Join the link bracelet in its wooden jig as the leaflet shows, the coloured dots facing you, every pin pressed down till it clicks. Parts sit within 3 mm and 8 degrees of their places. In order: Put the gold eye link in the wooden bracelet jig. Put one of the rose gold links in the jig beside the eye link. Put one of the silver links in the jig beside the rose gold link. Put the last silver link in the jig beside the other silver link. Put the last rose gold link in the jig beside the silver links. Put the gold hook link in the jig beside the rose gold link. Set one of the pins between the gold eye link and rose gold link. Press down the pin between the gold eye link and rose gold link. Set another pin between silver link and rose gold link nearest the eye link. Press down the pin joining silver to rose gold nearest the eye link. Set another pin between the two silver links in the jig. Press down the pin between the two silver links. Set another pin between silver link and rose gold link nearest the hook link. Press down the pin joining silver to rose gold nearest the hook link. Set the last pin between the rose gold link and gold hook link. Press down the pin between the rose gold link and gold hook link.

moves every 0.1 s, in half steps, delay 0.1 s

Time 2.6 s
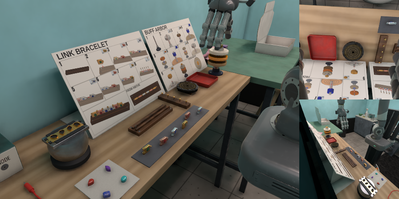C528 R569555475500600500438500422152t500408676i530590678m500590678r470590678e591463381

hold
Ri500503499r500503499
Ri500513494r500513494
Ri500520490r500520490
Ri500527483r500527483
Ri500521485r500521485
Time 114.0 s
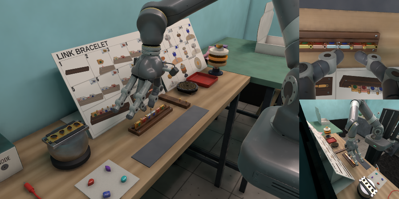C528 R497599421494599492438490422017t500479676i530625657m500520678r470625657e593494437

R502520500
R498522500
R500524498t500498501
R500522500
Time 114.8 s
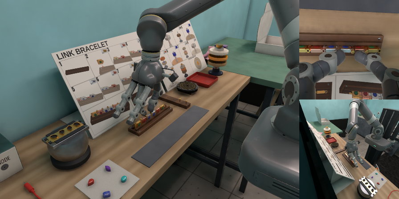C528 R497603421494600493438491422015t500481674i530625657m500520678r470624658e591496439

R500508498
R500498498t500493503
R500486498
R500470500t500495502
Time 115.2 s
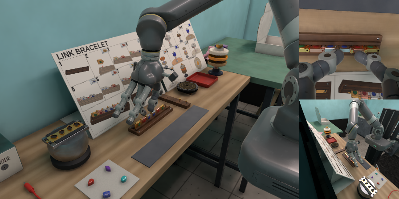C528 R497602420494600492438490422019t500477676i530625657m500520678r470624658e591495438

R509470511t500501500
R525488525500502500500t500503499
R545504545500504500500e550504502
R563510566500504500500e566510504
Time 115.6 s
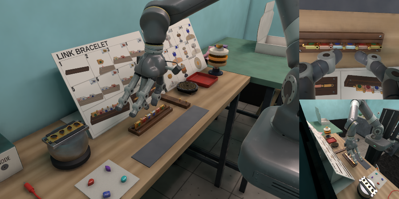C528 R499598423494599492438490422020t500476677i530625657m500520678r470624658e596493437

R574510577498506500500
R576512577500506500500
R576510577500506500500
R576506577500506498500e562508489
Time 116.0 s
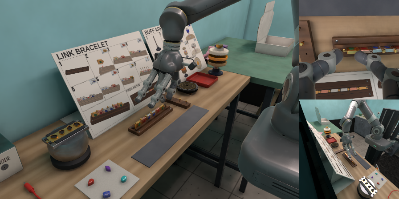C528 R516600441492599492435489425019t500477676i530625657m500520678r470624658e611495436

R566508570e549510492
R550514554502504498500e533508496
R531514532
R513508514
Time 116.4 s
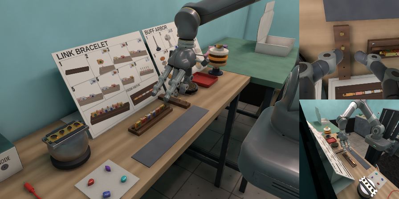C528 R529602454492599492432489427019t500477676i530624657m500520678r470624658e623497435

hold
hold
R500500498500500500500
R500510498
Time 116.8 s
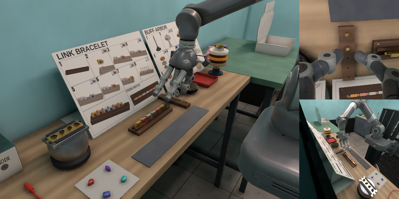C528 R530603455493599493432490427019t500477676i530624657m500520678r470624658e623498435

R500528500
R500534500
R500524500
R500512498
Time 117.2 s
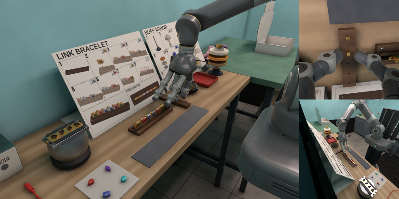C528 R530609455493599492432489427019t500477676i530624657m500520678r470624658e623499436

hold
R500502500
hold
hold
Rt500506499m500495500
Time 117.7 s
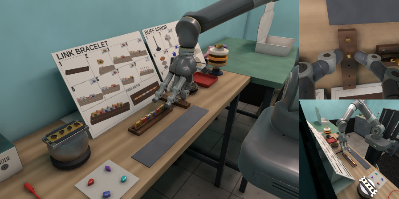C528 R530610455493599492432490427019t500477676i530624657m500520678r470624658e622500437

hold
Rt500506500m500495500
Rt500505500m500495500
Rt500505500m500495500
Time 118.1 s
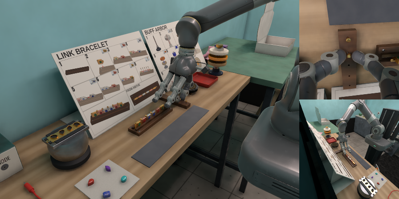C528 R530610455493599493432490427008t500483676i530624657m500515678r470624658e622500437

Rt500505500m500495500
Rt500501499m500498499
Rt500504498i500499501m500494497r500499500
Rt500507497i500495504m500490495r500496503
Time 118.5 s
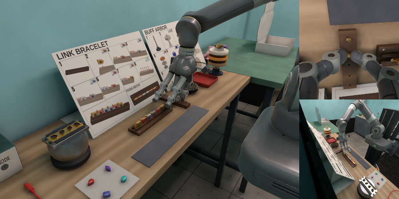C528 R531609455493599493432490427004t500484676i530624657m500512678r470624658e622500437

Rt500509496i500491508m500488495r500492506
R500496500r500493505
R498488498i500492506m500490496r500495503
R498478498t500509496i500492506r500499501
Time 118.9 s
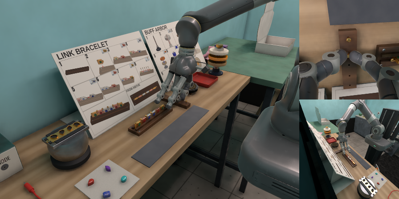C528 R531609455493599493432490427002t500484676i530616664m500510677r470609670e622500437

R500468500i500492505r500501499
R493462493t500508497i500493505
R474456477e489484491
R453466456i500496502r500496502e472486499
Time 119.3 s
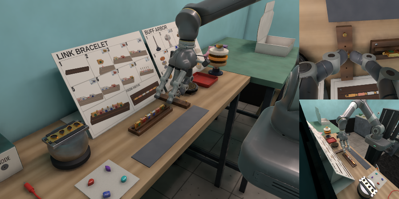C528 R529602454493599493432490428002t500485675i530607671m500511678r470608670e623497434

R435482438i500501499r500494503e451490506
R424496427i500501499r500494503e438492513
R420500424i500498501r500494503e430496514
R431504434i500496502r500494503e436498511
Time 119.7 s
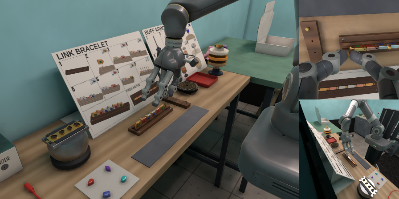C528 R516598442493599493432490427002t500485675i530606671m500511678r470602673e613494435

R448508448e448502510
R467508468i500496502r500496502
R487506488
Ri500496502m500489495r500498501
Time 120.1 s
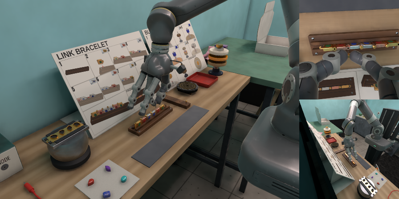C528 R504600430493600493432490427002t500485675i530601674m500511678r470596676e601494437

hold
hold
R500504500i500498501
R500510500
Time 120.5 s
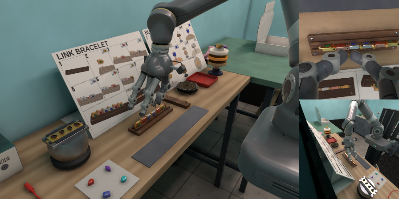C528 R504600430493599493432490427002t500485675i530598675m500511678r470595676e601494437

R500512500
R500512500
R500510500
R500510500
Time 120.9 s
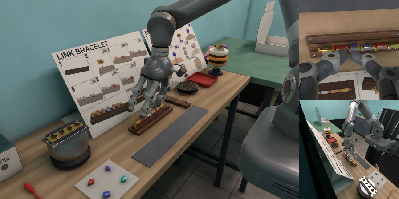C528 R504602430493599492432490427002t500485675i530597676m500511678r470595676e600495438

hold
hold
hold
Rt500504499m500494498
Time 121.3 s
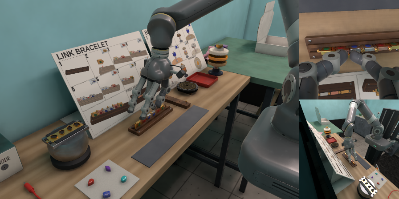C528 R504603430493599492432490427002t500485675i530597676m500511677r470595676e600495438

Rt500501500m500499500
Rt500499500m500501500
Rt500497500m500503500
Rt500496500m500503500
Rt500494500i500508496m500506500r500508496
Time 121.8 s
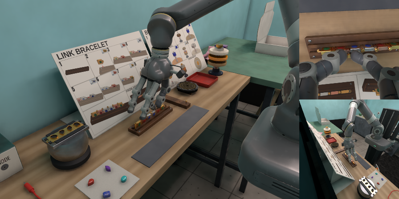C528 R504603430493599493432490427006t500484676i530597676m500513678r470595676e600495438

Rt500496500i500516490r500517491
Ri500516490m500504500r500517490
Ri500515490r500514491
Ri500513490r500507495
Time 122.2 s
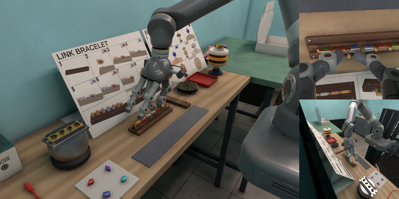C528 R504603430493599493432490427016t500479676i530610668m500518678r470611668e600495438

R500490500i500509493r500508494
R500472500i500504496
R493468491i500505496r500506495
R480480478r500505495
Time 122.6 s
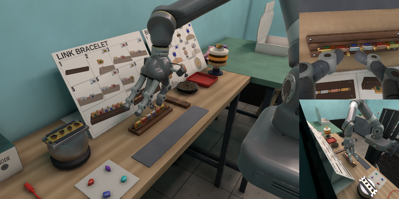C528 R504601430493599493432489427017t500479676i530621660m500519678r470618663e601494437

R476498477r500505495
R487510488r500504496
R498518498
R502522500r500505496e497514512
